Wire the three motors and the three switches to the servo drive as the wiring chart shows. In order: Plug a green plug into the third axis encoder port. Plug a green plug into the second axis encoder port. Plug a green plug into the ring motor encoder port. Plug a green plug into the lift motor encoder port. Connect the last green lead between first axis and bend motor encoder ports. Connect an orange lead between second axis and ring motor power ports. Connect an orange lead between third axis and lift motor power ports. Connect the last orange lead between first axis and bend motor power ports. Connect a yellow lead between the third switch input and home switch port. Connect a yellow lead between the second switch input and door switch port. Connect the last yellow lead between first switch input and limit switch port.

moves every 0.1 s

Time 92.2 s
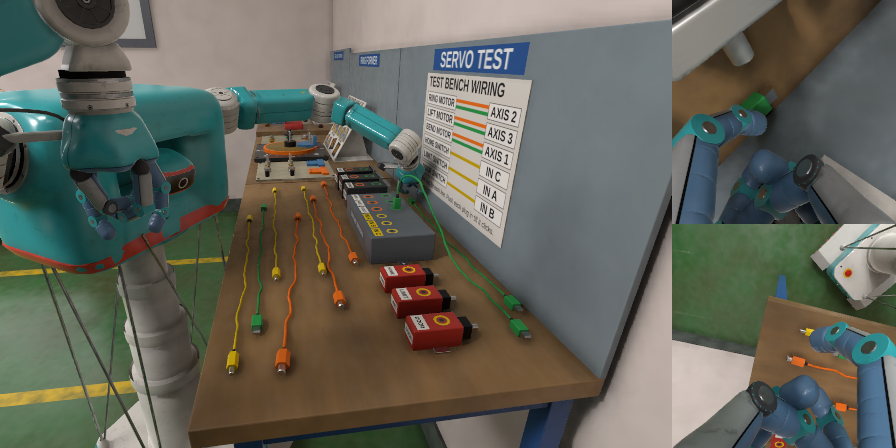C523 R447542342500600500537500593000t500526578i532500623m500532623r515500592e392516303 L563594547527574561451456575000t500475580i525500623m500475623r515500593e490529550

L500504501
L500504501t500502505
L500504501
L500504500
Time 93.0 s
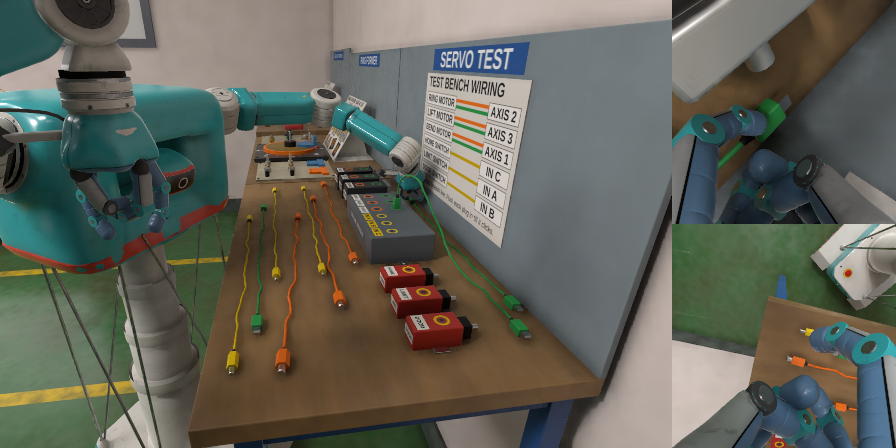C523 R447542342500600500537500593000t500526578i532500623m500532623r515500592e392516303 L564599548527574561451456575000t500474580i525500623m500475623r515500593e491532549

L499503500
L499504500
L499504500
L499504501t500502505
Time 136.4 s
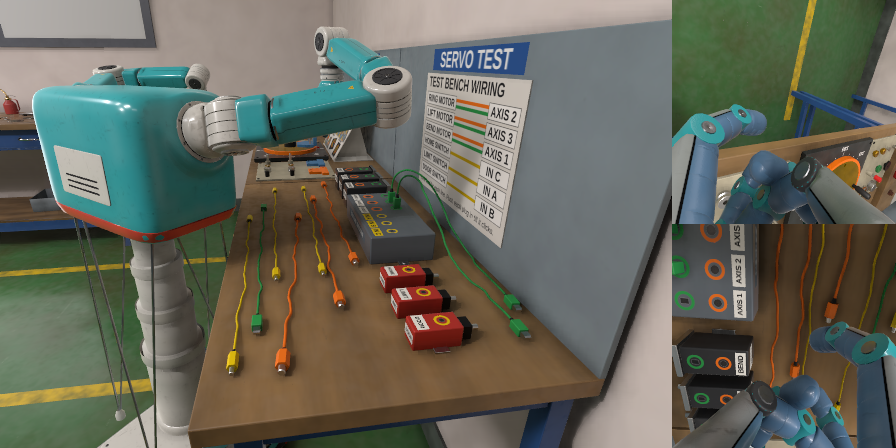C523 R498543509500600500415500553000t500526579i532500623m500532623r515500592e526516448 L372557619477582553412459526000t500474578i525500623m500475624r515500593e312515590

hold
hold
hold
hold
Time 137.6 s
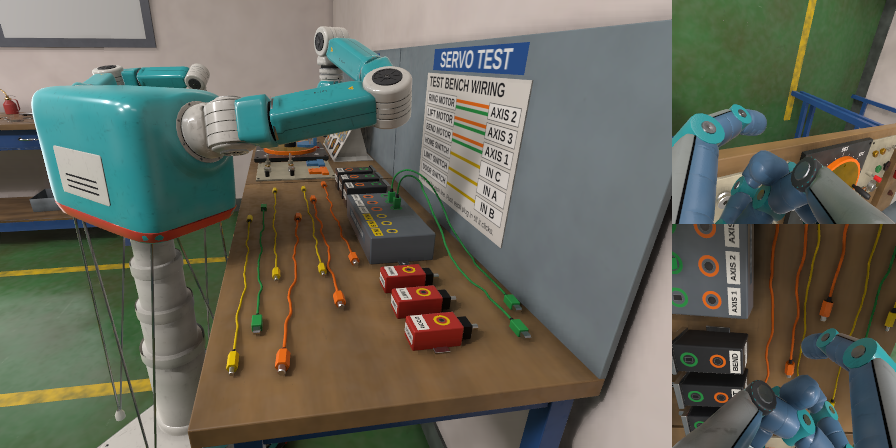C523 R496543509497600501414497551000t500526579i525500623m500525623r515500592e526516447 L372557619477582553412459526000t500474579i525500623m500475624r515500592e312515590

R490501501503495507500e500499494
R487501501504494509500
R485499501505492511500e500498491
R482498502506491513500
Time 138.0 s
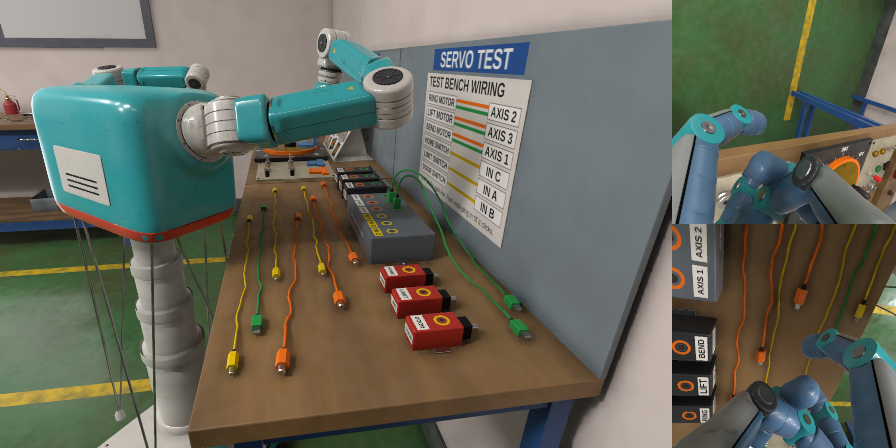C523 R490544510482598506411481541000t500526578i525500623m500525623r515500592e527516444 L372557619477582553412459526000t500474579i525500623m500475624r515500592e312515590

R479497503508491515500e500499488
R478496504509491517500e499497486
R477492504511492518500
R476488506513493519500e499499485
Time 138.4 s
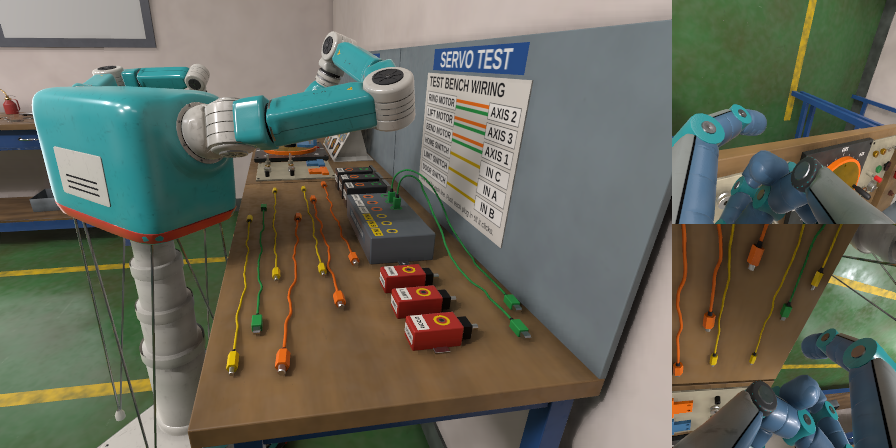C523 R481542511459590514414457527000t500526578i525500623m500525623r515500592e527516439 L372557619477582553413459526000t500474578i525500623m500475624r515500593e312516590

R477484508516494520500e498496483
R479480509518496520500e498497482
R482476511519499520500e498498482
R487473514520502519500e497497482
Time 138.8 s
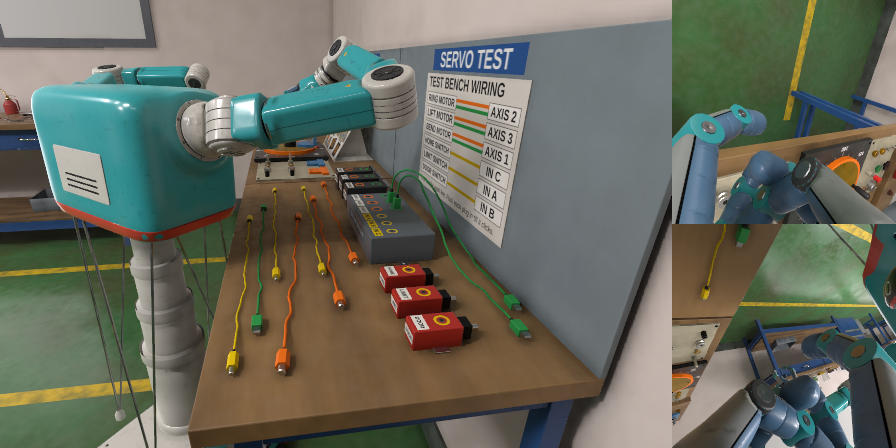C523 R471534516434568531430429507000t500526579i525500623m500525623r515500592e526515432 L372557619477582553412459526000t500474579i525500623m500475624r515500592e312515590

R493470517522506519500e496497481
R501468518523510518500e495496480
R511467519522514515500
R521469521521519513500e493495480
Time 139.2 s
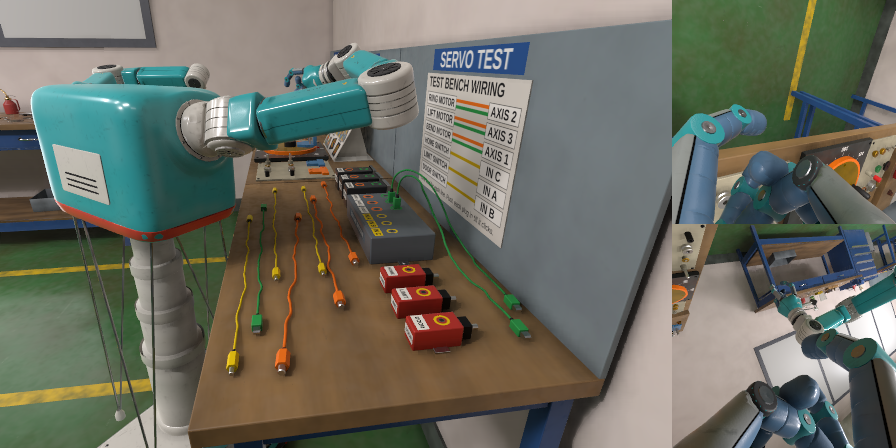C523 R473518526428530563453413487000t500526578i525500623m500525623r515500592e524513424 L372557619477582553412459526000t500474579i525500623m500475624r515500592e312515590

R531472521520524511500
R541476518517528507500e491492479
R550483514514531504500
R558491509510534502500
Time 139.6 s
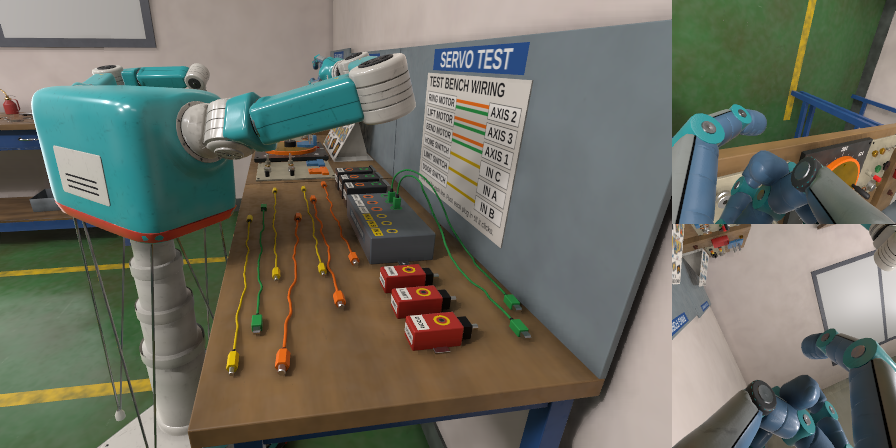C523 R493509535461505592455412486000t500526579i525500623m500525623r515500592e520510415 L372557619477582553412459526000t500474579i525500623m500475624r515500592e312515590

R564500502505535500500
R569507493499537497500
R570516483494538496500
R568524473488538495500
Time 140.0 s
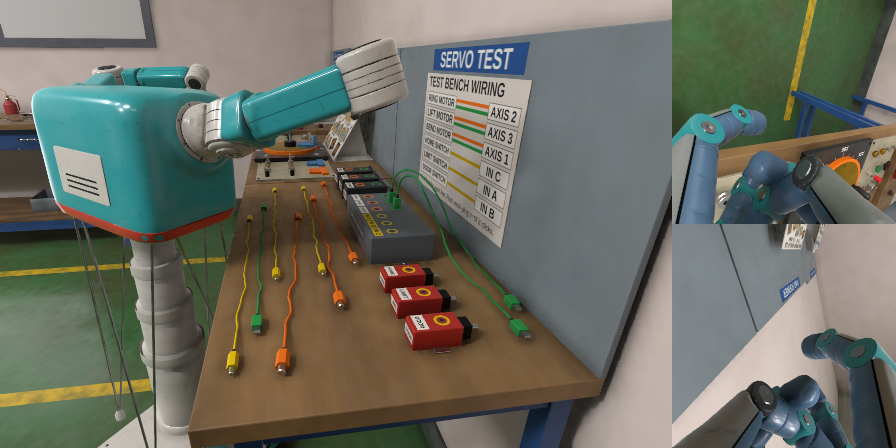C523 R525515531516509598451415516000t500526578i525500623m500525623r515500592e515505407 L372557619477582553412459526000t500474579i525500623m500475624r515500592e312516590

R563533463482536495500
R555537453478533496500
R547538445475531497500e487487488
R537538438471529498500
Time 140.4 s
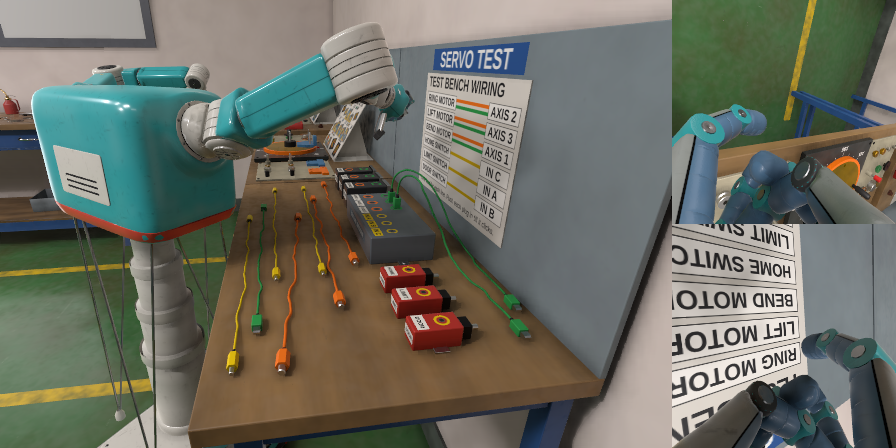C523 R550532509560537570466432565000t500526579i525500623m500525623r515500592e510501401 L372556619477582553412459526000t500474578i525500623m500475624r515500593e312515590

R527537433468526500500
R517534430468523503500
R507530430468520506500
R499524430468518507500e489493493
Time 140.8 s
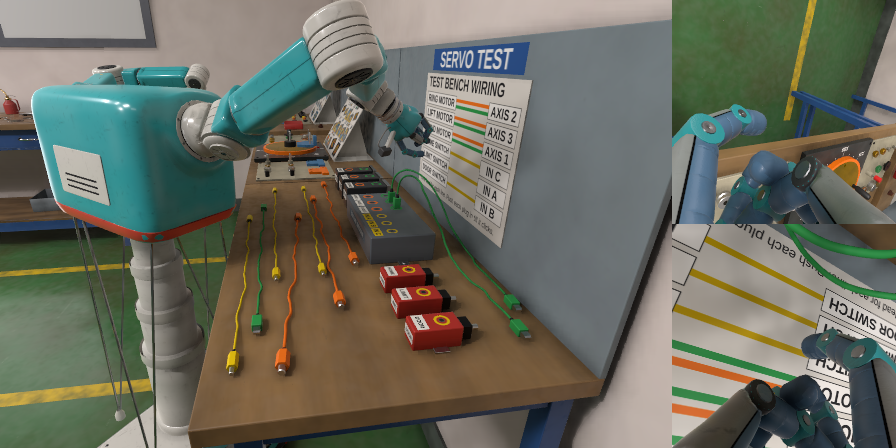C523 R557547481574561528492467594000t500526579i525500623m500525623r515500592e504495397 L372557619477582553412459526000t500474579i525500623m500475624r515500592e312515590

R493517432471517508500
R489510436474516509500e489493494
R485506439476515509500
R482503445478514509500e490494495
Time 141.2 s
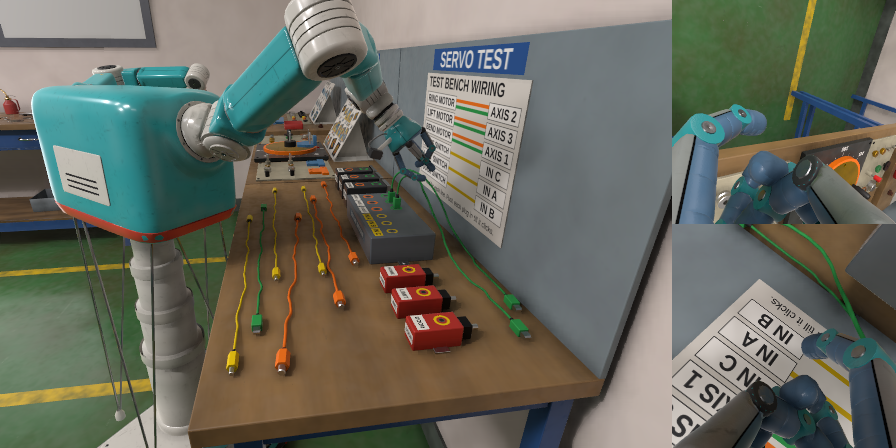C523 R552553451566573483517508598000t500526578i525500623m500525623r515500592e498492394 L372557619477582553412459526000t500474579i525500623m500475624r515500592e312515590

R480500452480512510500
R481497459483510510500e493496496
R482495465485509509500
R483495471487507507500
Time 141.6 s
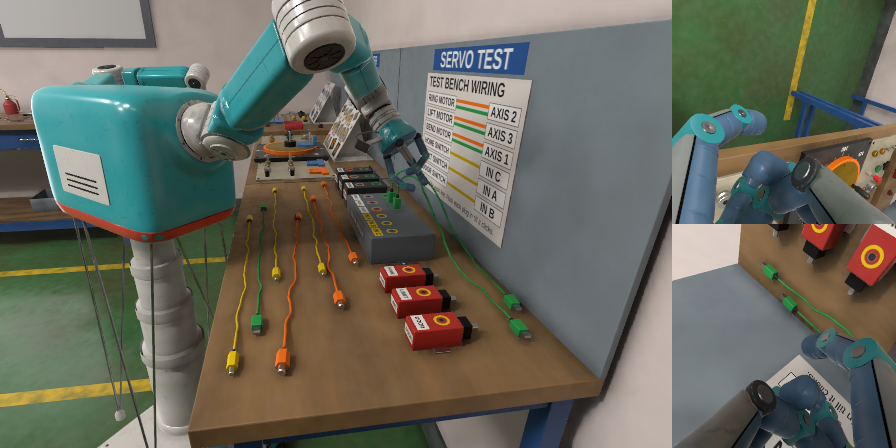C523 R543553430549572451529539587000t500526579i525500623m500525623r515500592e494489392 L372557619477582553412459526000t500474579i525500623m500475624r515500592e312515590

R485495477490506506500
R488495483492505505500e496500498
R491496488495504504500
R495497493497502503500
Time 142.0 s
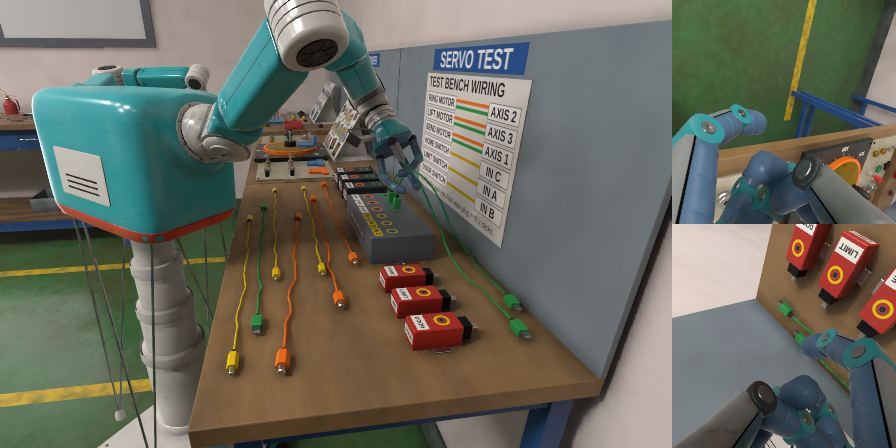C523 R538552423541570441531550581000t500526578i525500623m500525623r515500592e492488391 L372557618477582553412459526000t500474579i525500623m500475624r515500592e312516590

hold
hold
hold
R500499499
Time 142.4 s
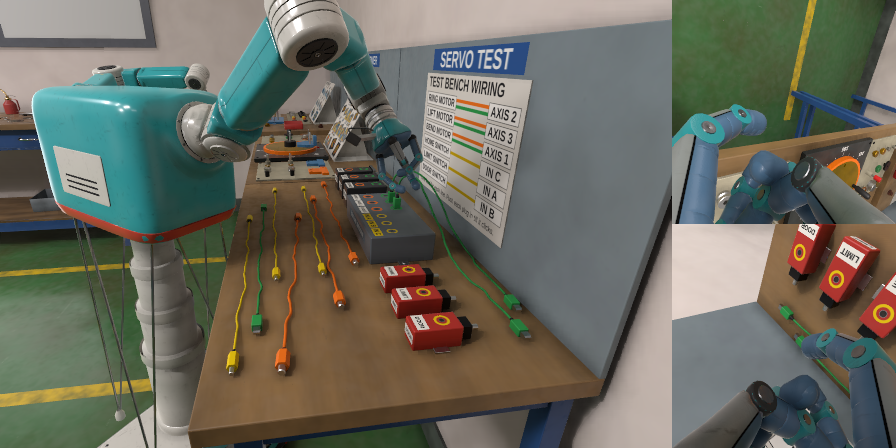C523 R538552423540569440531551580000t500526579i525500623m500525623r515500592e492488391 L372557619477582553412459526000t500474578i525500623m500475624r515500593e312516590

hold
R501500499
R504502498
R508505496
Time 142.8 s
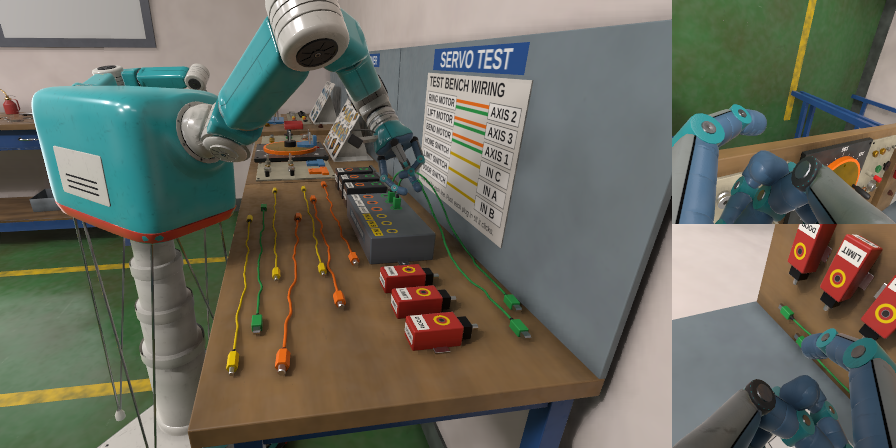C523 R539553422540569440531551580000t500526579i525500623m500525623r515500592e492488391 L372557619477582553412459526000t500474579i525500623m500475624r515500592e312516590

R512508494501499500500
R516511493
R518512492501499500500
R520513492502498500500
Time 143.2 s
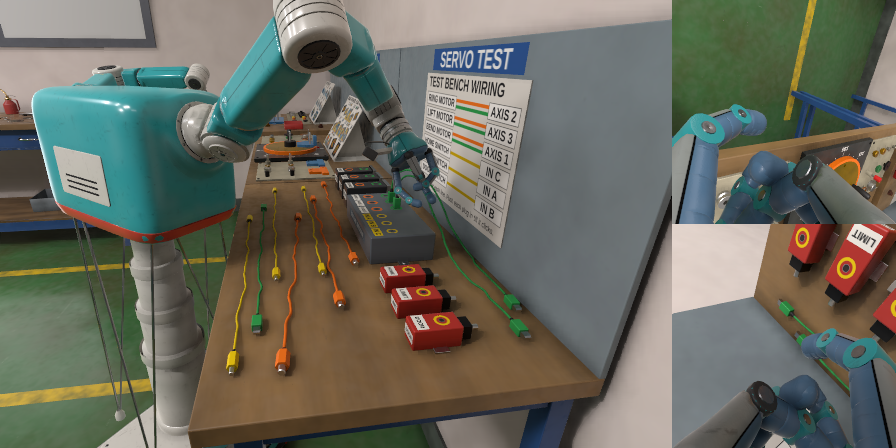C523 R546558419541570442529550581000t500526578i525500623m500525623r515500592e494489392 L372557619477582553412459526000t500474579i525500623m500475624r515500592e312516590

R520514493
R519513493501499499500
R520512492501499499500
R520512491502499500500
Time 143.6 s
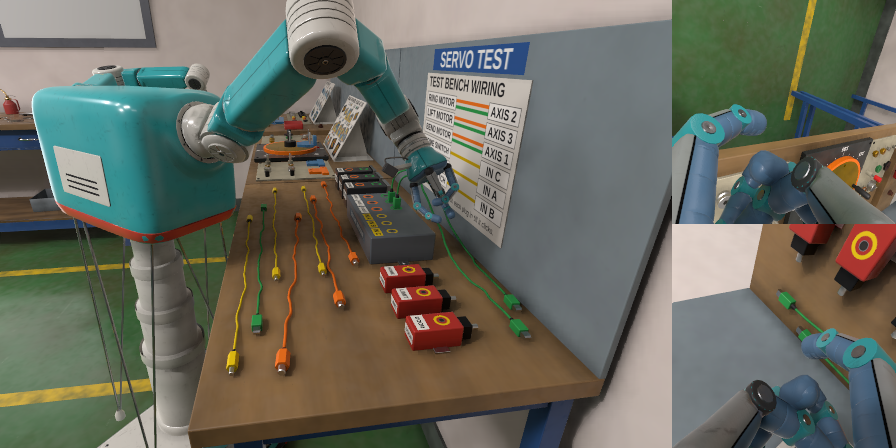C523 R555565416542571444529548583000t500526579i525500623m500525623r515500592e497491394 L372557619477582553412459526000t500474579i525500623m500475624r515500592e312516590

R520512491502498500500
R520512492
R519513492501499500500
R518513492501499500500
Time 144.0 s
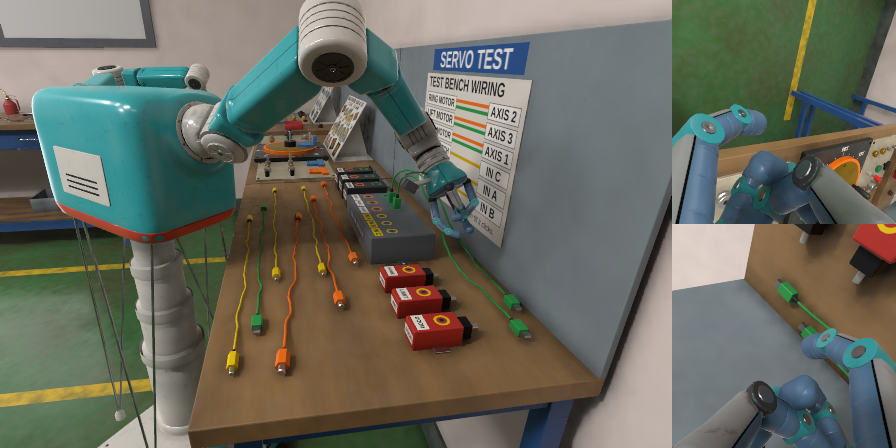C523 R564571413543573446527547584000t500526578i525500623m500525623r515500592e500493395 L372557619477582553412459526000t500474579i525500623m500475624r515500592e312516590

R518511493501499499500
R519511493501499499500
R519513493501498500500
R519513492501498500500
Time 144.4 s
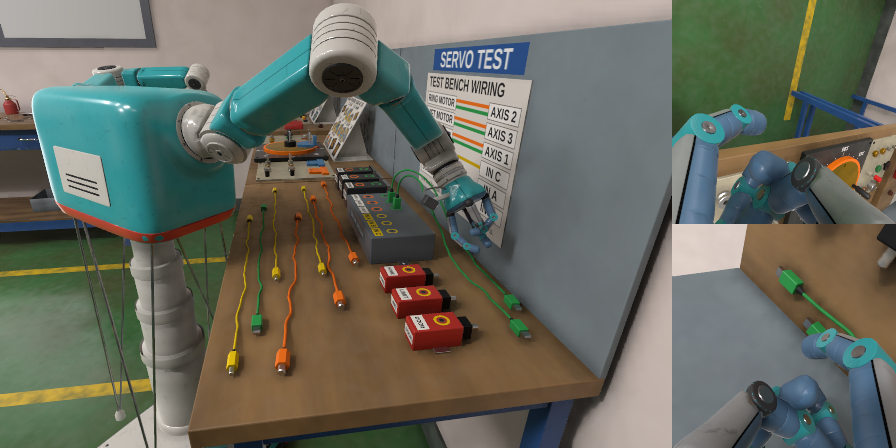C523 R573577410544573448525545585000t500526579i525500623m500525623r515500592e504497397 L372557619477582553412459526000t500474578i525500623m500475624r515500593e312516590

R519512492502499500500
R517511492502499500500
R514510494
R511507496
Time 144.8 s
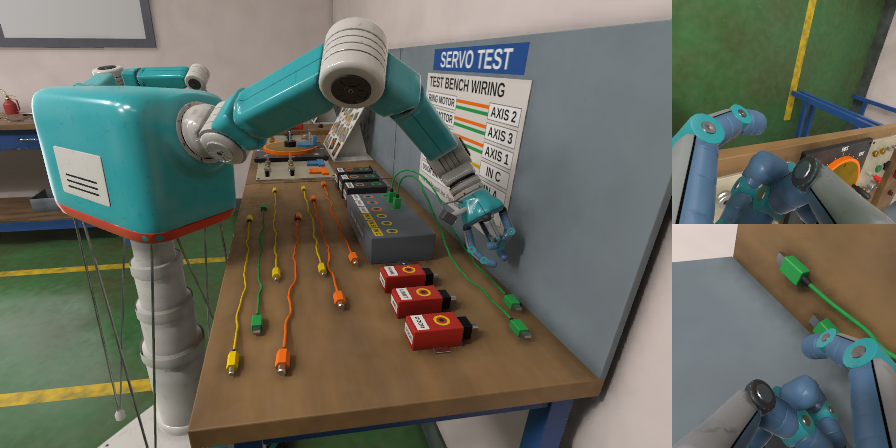C523 R580583407545574450524544587000t500526579i525500623m500525623r515500592e508501398 L372557619477582553412459526000t500474579i525500623m500475624r515500592e312516590

R507503497500499499500
hold
R500499499
hold
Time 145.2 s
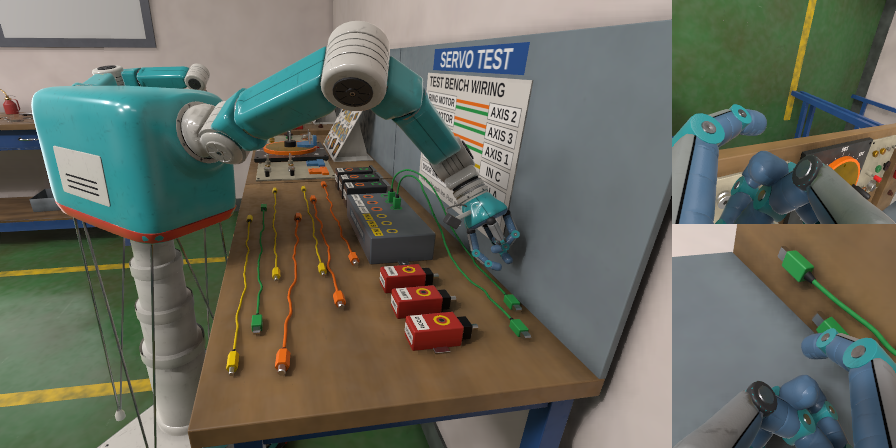C523 R582584407546574450524544587000t500526578i525500623m500525623r515500592e509502399 L372557619477582553412459526000t500474579i525500623m500475624r515500592e312516590

hold
hold
R500499500
R500500501
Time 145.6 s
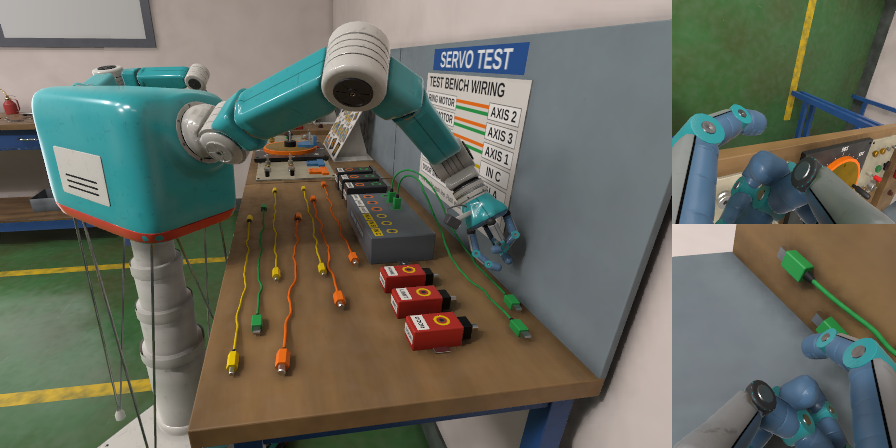C523 R582584407546574450524544587000t500526579i525500623m500525623r515500592e509502399 L372557619477582553412459526000t500474579i525500623m500475624r515500592e312516590

R501502501
R502502501
R503503500
R503503500
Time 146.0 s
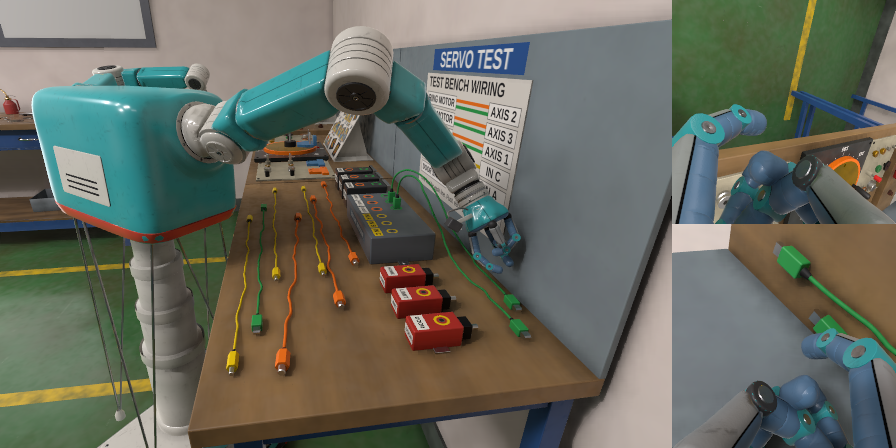C523 R583586407546574450524544587000t500526578i525500623m500525623r515500592e510504400 L372557619477582553412459526000t500474579i525500623m500475624r515500592e312516590

R502503501
R502503501
R502503501
R502503501
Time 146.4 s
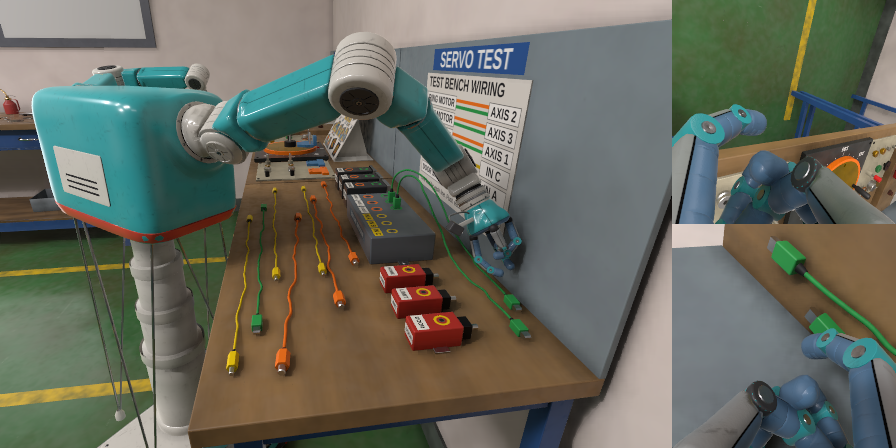C523 R584588408546574450524544587000t500526579i525500623m500525623r515500592e511505400 L372557619477582553412459526000t500474578i525500623m500475624r515500593e312516590

R501503501501500501500
R501503501
R502503501500500500500
R502503500
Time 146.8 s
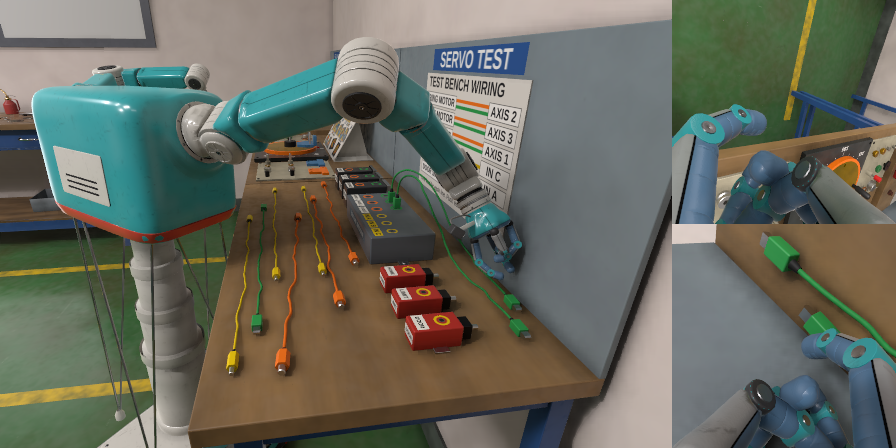C523 R585590409545574451524543587000t500526579i525500623m500525623r515500592e512507401 L372557619477582553412459526000t500474579i525500623m500475624r515500592e312516590

R502503500
R501504501
R501504501
R501504500
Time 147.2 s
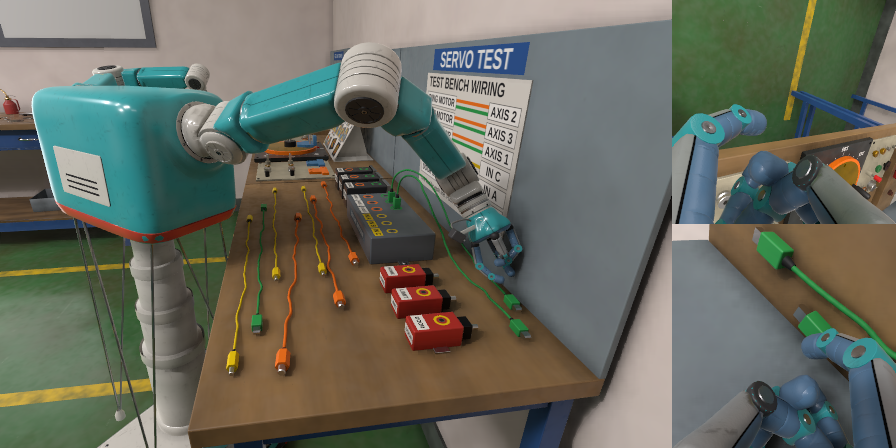C523 R585592409545574451524543587000t500526578i525500623m500525623r515500592e514509402 L372557619477582553412459526000t500474579i525500623m500475624r515500592e312516590

R501504500
R501504500
R501504500
R500504500
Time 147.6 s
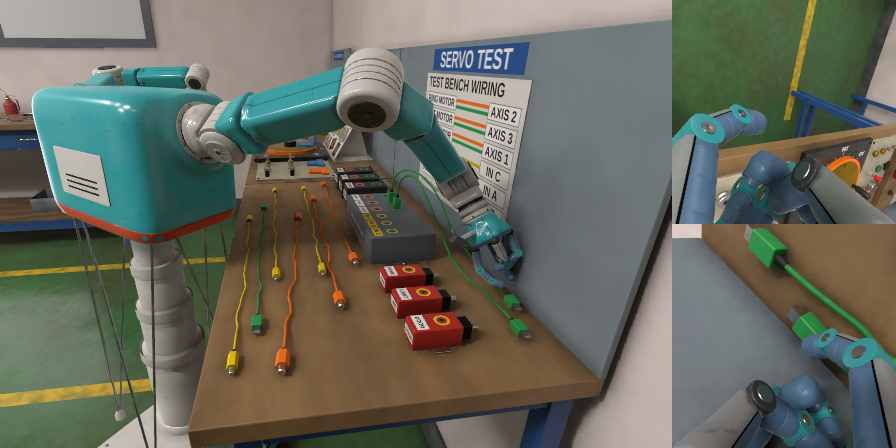C523 R586595409545574451524543587000t500526579i525500623m500525623r515500592e515510403 L372557619477582553412459526000t500474579i525500623m500475624r515500592e312516590

R500503500
R500503500
R500504500
R500504500
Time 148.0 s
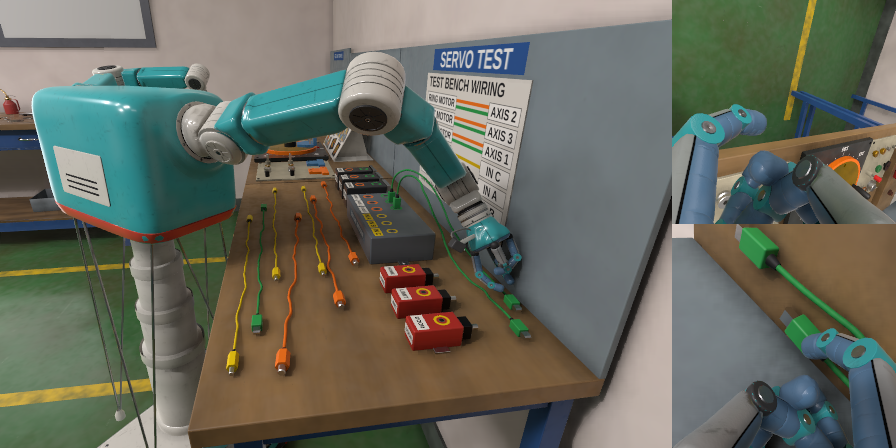C523 R586597409545574451524543587000t500526578i525500623m500525623r515500592e515512403 L372557619477582553412459526000t500474579i525500623m500475624r515500592e312516590

R501504500
R501504500
R500504500
R499504500
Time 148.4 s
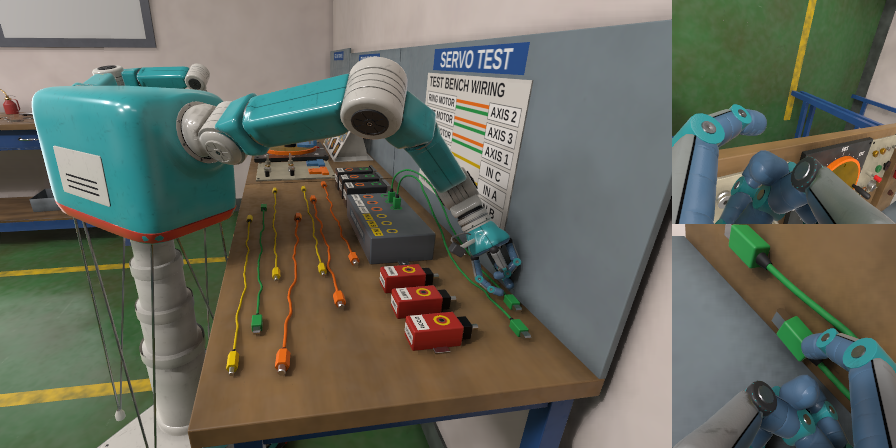C523 R586599409545574451524543587000t500526578i525500623m500525623r515500592e516513404 L372557619477582553412459526000t500474578i525500623m500475624r515500593e312516590

R500505500
R500505499
R500503499
R500501499r504500491
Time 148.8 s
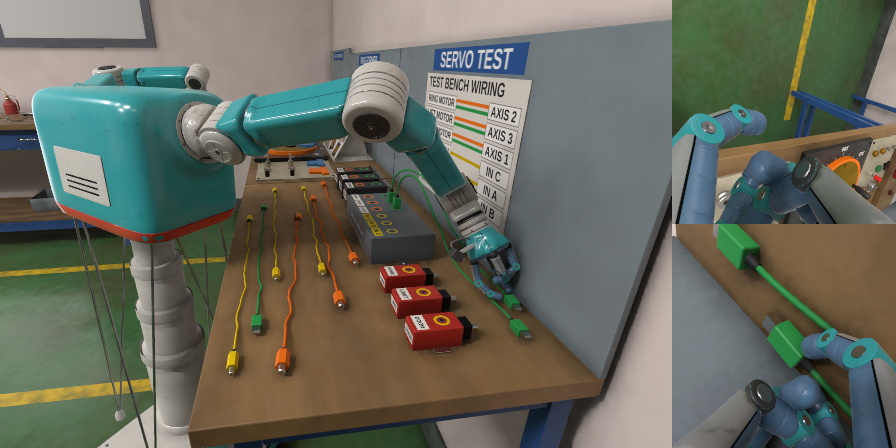C523 R586602409545574451524543587000t500526579i525500623m500525623r515500592e517515404 L372557619477582553412459526000t500474579i525500623m500475624r515500592e312516590

Rr504500491
Rr505500490
Rr504500491
R499498500r505500489
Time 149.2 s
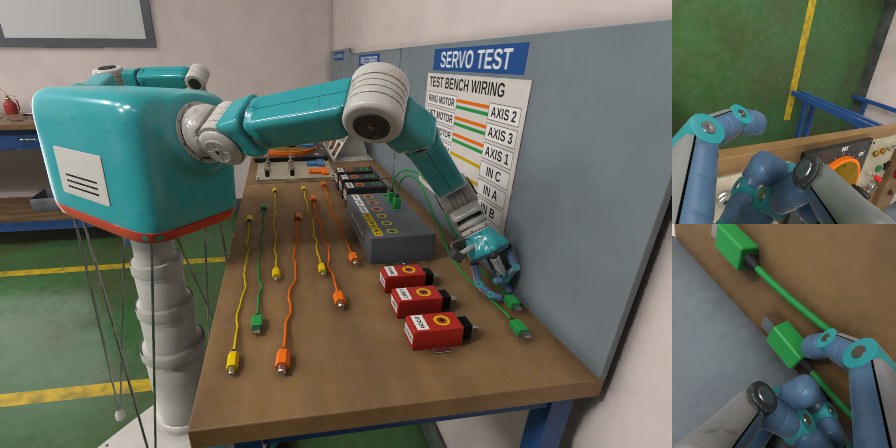C523 R586602409545574451524543587000t500526578i525500623m500525623r515500592e517515404 L372557619477582553412459526000t500474579i525500623m500475624r515500592e312516590

Rr504500491
hold
R499499499500501500500r503500492
R498499499500503500500
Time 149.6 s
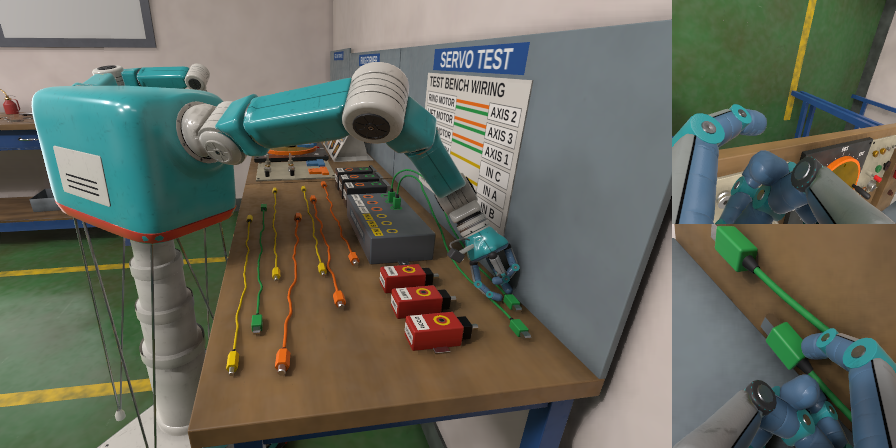C523 R586602409544574450525544587000t500526579i525500623m500525623r515500592e517515404 L372557619477582553412459526000t500474579i525500623m500475624r515500592e312516590

R497499500500504500500
R496498500500505500500
R495498500499506500500r503500492
R495498500499507501500
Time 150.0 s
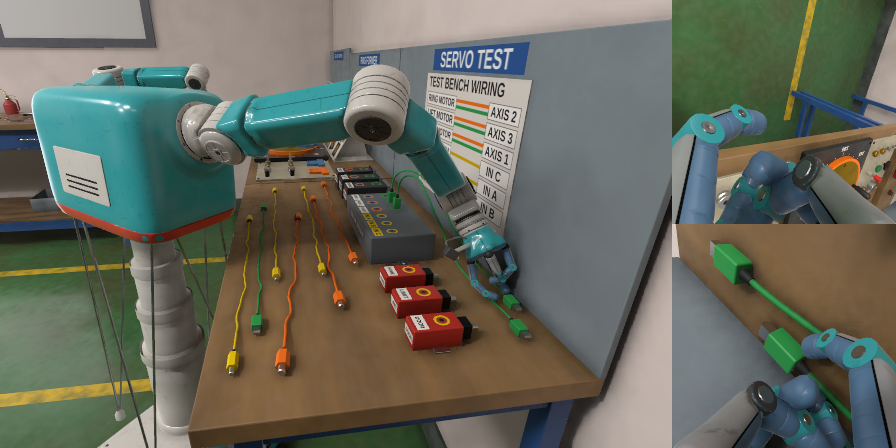C523 R584602409541574446531544584000t500526578i525500623m500525623r515500592e517516405 L372557619477582553412459526000t500474579i525500623m500475624r515500592e312516590

R495498499499507501500
R495498499499506500500
R494498500500506500500
R494499500500507500500
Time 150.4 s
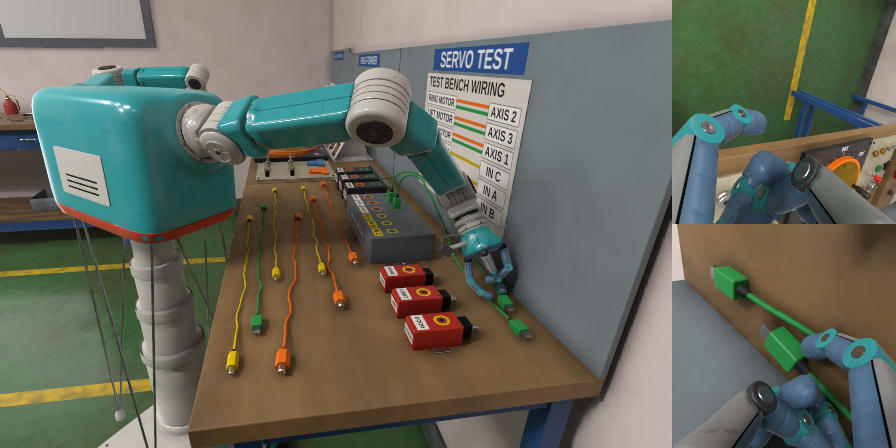C523 R582602409535574442538545581000t500526578i525500623m500525623r515500592e518517406 L372557619477582553412459526000t500474578i525500623m500475624r515500593e312516590

R495499499499507500500
R495499500499507500500
R495499500499506500500
R495498500499506501500
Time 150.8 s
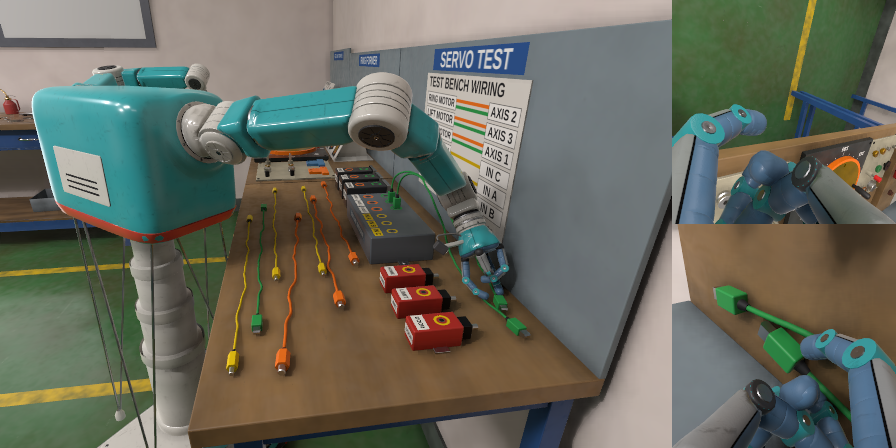C523 R580602409528573437547546575000t500526579i524500623m500525623r515500592e519519407 L372557619477582553412459526000t500474579i525500623m500475624r515500592e312516590

R494499499499507501500
R494499499500507500500
R494499499500507500500
R495498499499506500500i501500500
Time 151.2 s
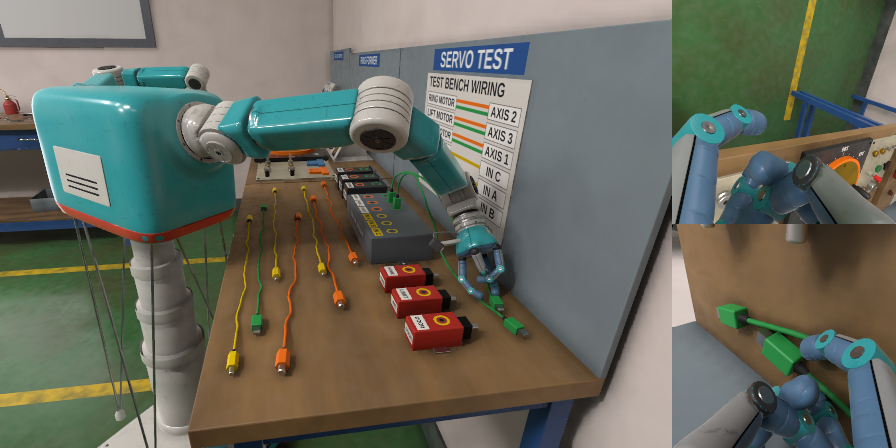C523 R577602409521573435554547570000t500526578i524500623m500525623r515500592e520520408 L372557619477582553412459526000t500474579i525500623m500475624r515500592e312516590

R496498500499505500500
R497498500500504500500
R498499499500503500500
hold
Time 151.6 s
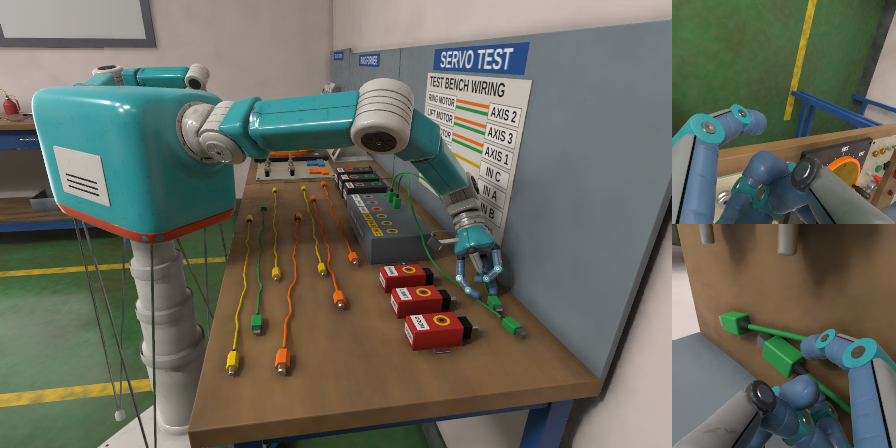C523 R576602409517572433558548566000t500526579i524500623m500525623r515500592e520521409 L372557619477582553412459526000t500474579i525500623m500475624r515500592e312516590

hold
hold
hold
hold
R501498500500501500500
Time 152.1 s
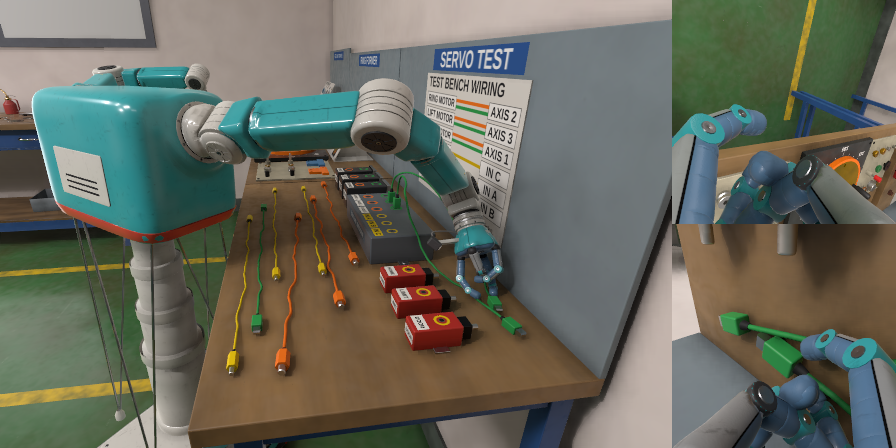C523 R576602409517572433559548566000t500526578i524500623m500525623r515500592e520521409 L372557619477582553412459526000t500474579i525500623m500475624r515500592e312516590

R502498501500503500500
R503498502500504500500e503502507
R503497501500505500500
R503496501500505500500
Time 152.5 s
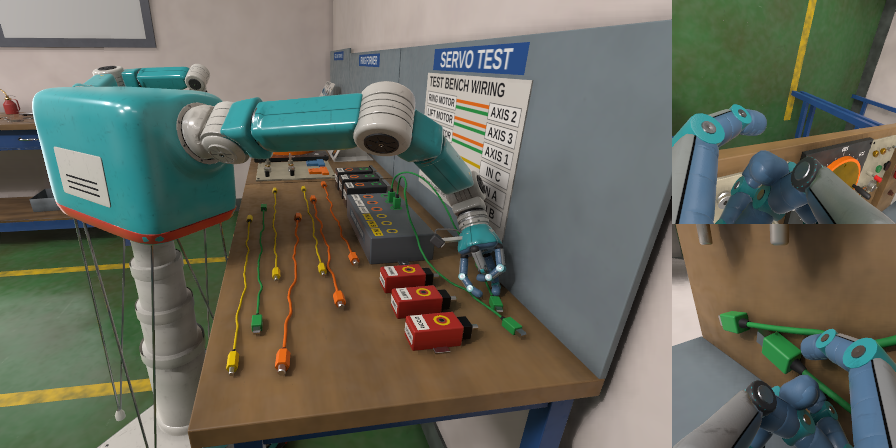C523 R577602409512572432563548561000t500526579i525500623m500525623r515500592e521522411 L372557619477582553413459526000t500474578i525500623m500475624r515500592e312516590

R503497501500504500500
R504498501500504499500
R504498501500505499500
R502498501
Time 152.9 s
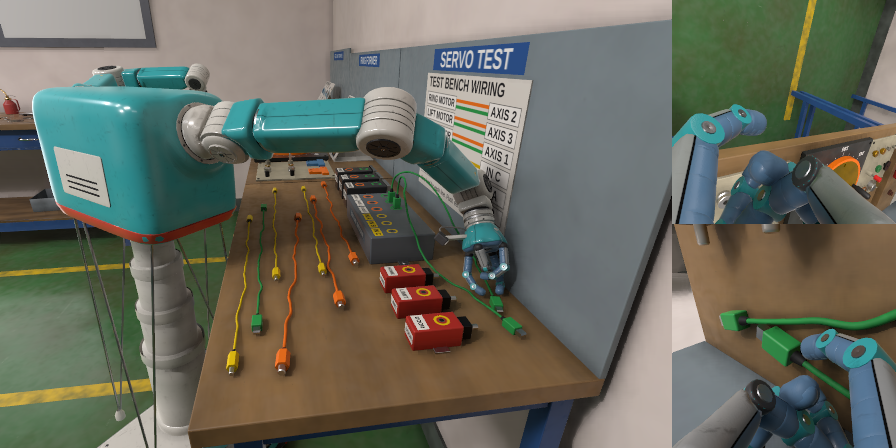C523 R579602410508572431567547557000t500526578i525500623m500525623r515500592e522524413 L372557619477582553412459526000t500474579i525500623m500475624r515500592e312516590

R500499500
hold
R500500499
hold
R500500499
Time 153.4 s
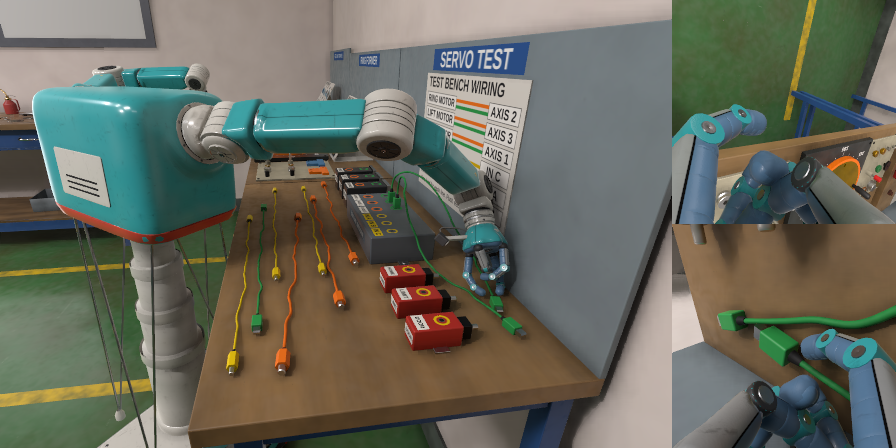C523 R579602410508572431567547557000t500526578i525500623m500525623r515500592e523525414 L372557619477582553412459526000t500474578i525500623m500475624r515500593e312516590

R499500499
hold
R500499499
hold
R500499499
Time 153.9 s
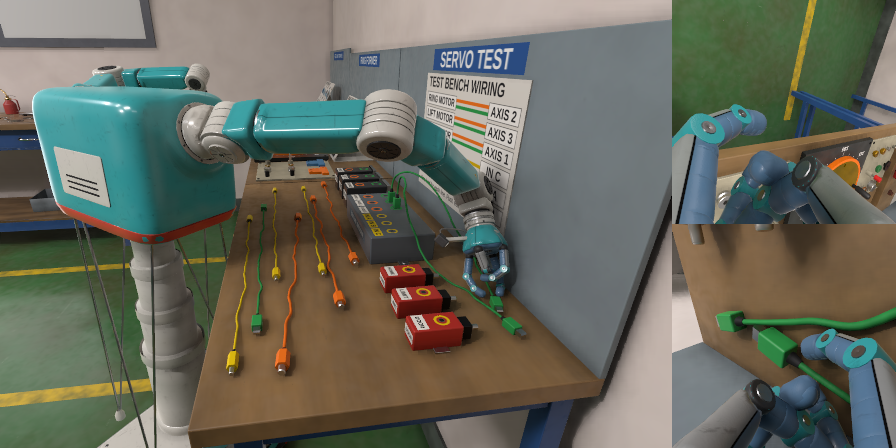C523 R579603410508572431567547557000t500526579i525500623m500525623r515500592e523525414 L372557619477582553412459526000t500474579i525500623m500475624r515500592e312516590

R499499499
R499500499
hold
R500500500
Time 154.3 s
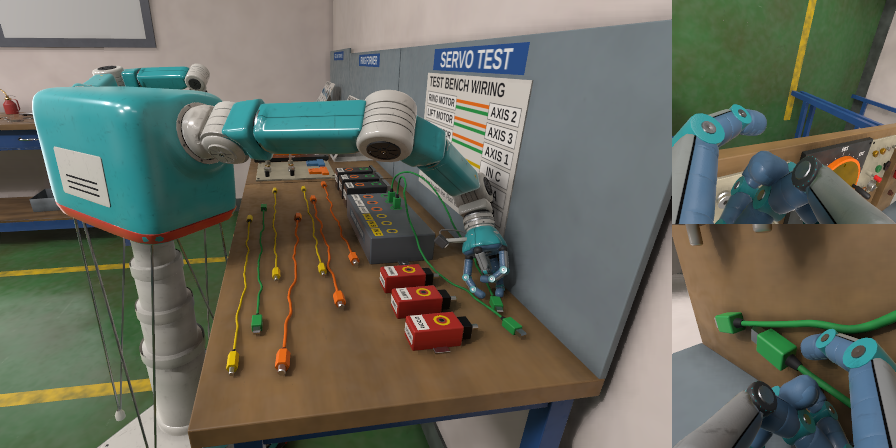C523 R579603410508572431567547557000t500526578i525500623m500525623r515500592e523525414 L372557619477582553412459526000t500474578i525500623m500475624r515500592e312516590

hold
R500500500
Ri502500501
R500499500
Ri503500501m500500499
Ri504500502
Ri505500502
Ri506500502m500500501
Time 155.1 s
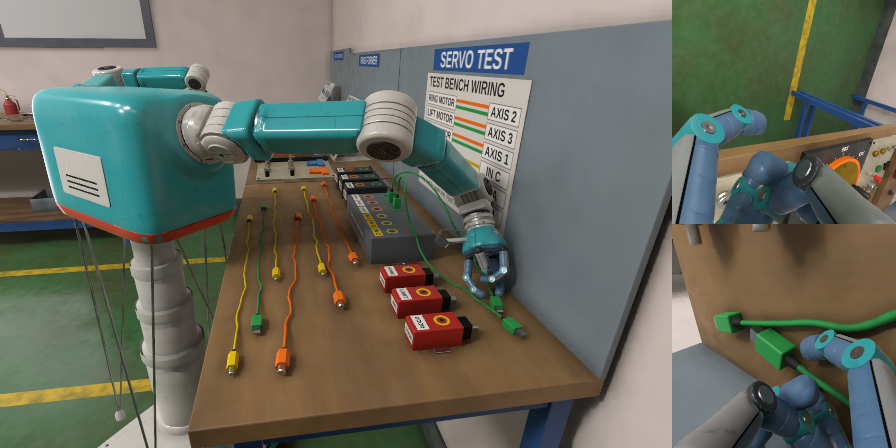C523 R579603410508572431567547557000t500526578i524500623m500525622r515500592e523526414 L372557619477582553412459526000t500474579i525500623m500475624r515500592e312516590

Ri507500501
hold
Ri508500501
R500499500500501500500
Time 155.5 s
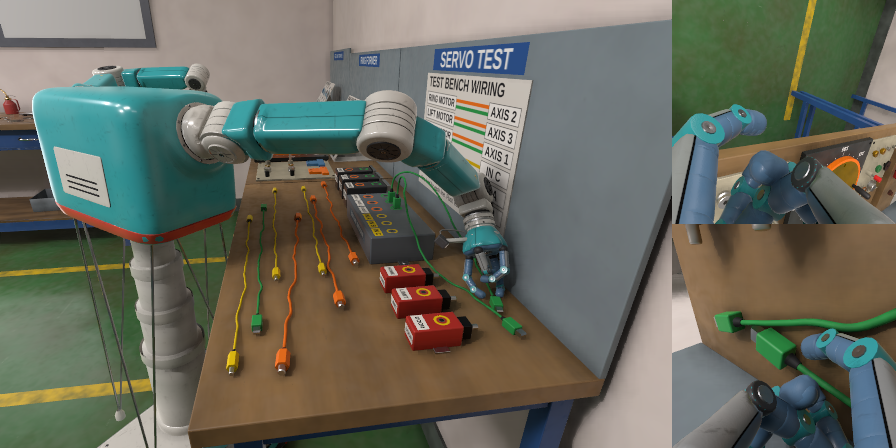C523 R579603410508572431567547557000t500526579i525500623m500525624r515500592e523526414 L372557619477582553412459526000t500474578i525500623m500475624r515500592e312516590

R500498498
R500499497
R500499496i504500501
R500499495500501500500i502500502
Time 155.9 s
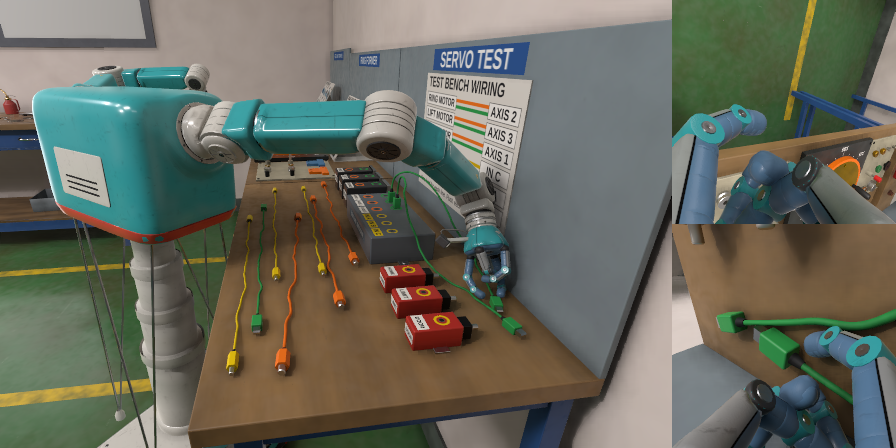C523 R579603409507572431568547556000t500526578i528500623m500525624r515500592e523526414 L372557619477582553412459526000t500474579i525500623m500475624r515500592e312516590

R500499494i499500501
R500500495500501500500i497500501
R500500494i496500500
R500499494i496500500
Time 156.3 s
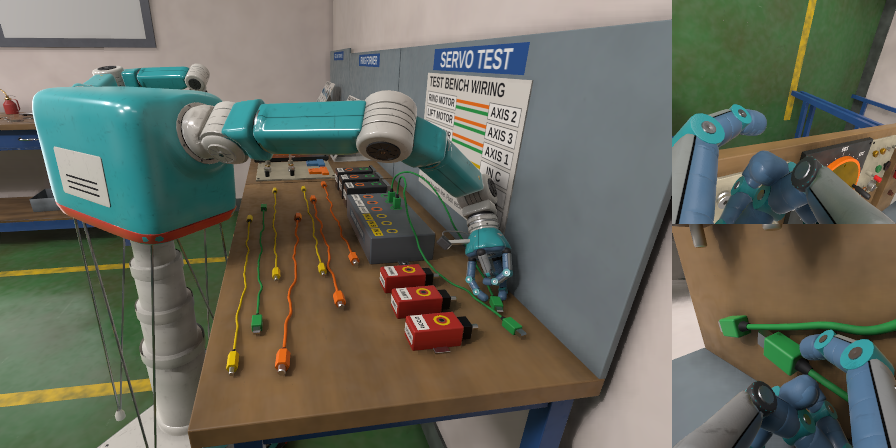C523 R579603407506572431568547556000t500526578i523500624m500525624r515500592e523526414 L372557619477582553412459526000t500474578i525500623m500475624r515500592e312516590

R499498494i498500499
R498498495i500500499
R498498495i502500499
R499498495i503500500
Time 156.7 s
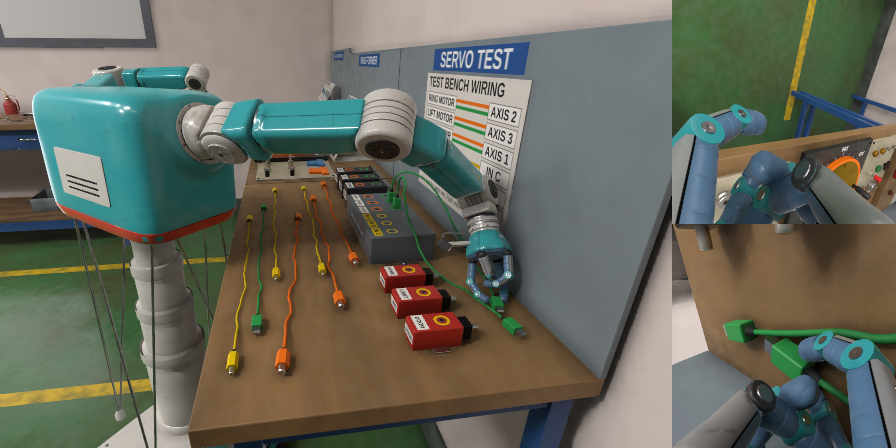C523 R579603405506572431568547556000t500526579i523500623m500525624r515500592e522525413 L372557619477582553412459526000t500474579i525500623m500475624r515500592e312516590

R499498495
R499498496
R499498495
R499499495
